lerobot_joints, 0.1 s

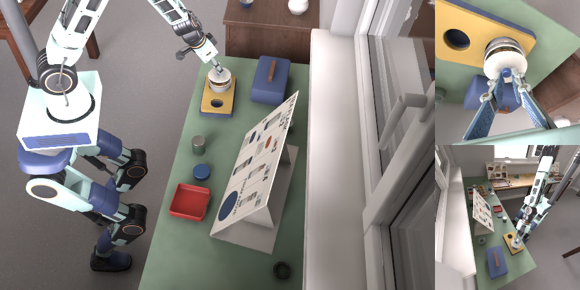R joints -13 31 14 120 -65 7 62, 524 230 113, 42 19 -89, -42 91 0, 17. Torso joints 307. Base. Camera 400 -955 1152, 6 62 -78, 99 -10 0
{"j1.pos": -13.4, "j2.pos": 30.7, "j3.pos": 13.5, "j4.pos": 119.5, "j5.pos": -64.9, "j6.pos": 6.8, "j7.pos": 61.6, "grip.pos": 12, "t1.pos": 306.9, "forward.pos": 0.0, "left.pos": 0.0, "turn_left.pos": 0.0}

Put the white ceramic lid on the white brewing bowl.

{"j1.pos": -14.5, "j2.pos": 31.0, "j3.pos": 12.3, "j4.pos": 119.5, "j5.pos": -65.3, "j6.pos": 6.2, "j7.pos": 62.3, "grip.pos": 0, "t1.pos": 306.8, "forward.pos": 0.0, "left.pos": 0.1, "turn_left.pos": 0.0}
